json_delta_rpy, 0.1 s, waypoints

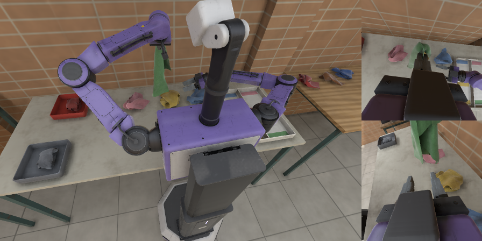R 502 -44 1031, 20 88 -43, 97 -23 -1, 45. L 527 89 1278, 70 -8 -71, -12 -99 0, 3. Base. Camera -283 189 1667, 63 -17 -76, -23 -97 3

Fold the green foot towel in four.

{"right": {"position": {"x": 14.9, "y": 27.8, "z": 0.5}, "rotation": {"roll": 0.6, "pitch": -0.6, "yaw": 1.7}, "grip": 0.51}, "left": {"position": {"x": 0.4, "y": -0.4, "z": 0.4}, "rotation": {"roll": -0.4, "pitch": 0.0, "yaw": 0.0}, "grip": 0.00}, "base": {"forward": -0.2, "left": 0.0, "turn_left": 0.0}}
